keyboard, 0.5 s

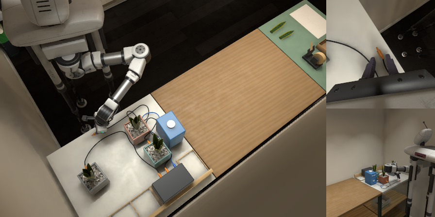R -319 1403 513, -36 93 -4, -26 -5 96, 30. Base. Camera 1465, 3 91 42, 100 -4 0

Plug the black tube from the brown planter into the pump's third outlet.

> a6 f30 s3 q2 z7
